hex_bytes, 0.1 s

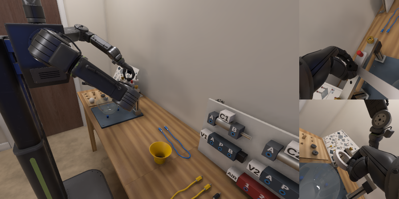R -279 371 937, 10 88 46, 19 -47 86, 0, tips 18 37 68, 15 40 105, 5 37 62, -9 34 56, -19 32 50. L -148 340 1053, -1 100 0, -100 -1 -9, 31, tips 12 -18 104, 21 -61 105, 4 -61 105, -8 -36 47, -19 -35 43. Base. Camera 590, 1 44 90, 100 -2 0

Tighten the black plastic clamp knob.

800800800800800800FFF8008008008008008008008008008008008008008008008047F87FF7F48045719627FE80C80180C7EB801800800800800800800800800800800800800
